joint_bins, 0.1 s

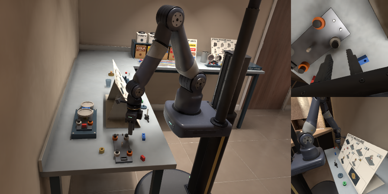R joints -20 39 112 0 29 41, 385 116 67, 0 0 -100, -37 -93 0, 32. Torso joints 593. Base. Camera 554 989 676, -22 -88 -43, -98 19 11

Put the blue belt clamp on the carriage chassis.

127 127 130 128 127 144 74 128 128 128 128
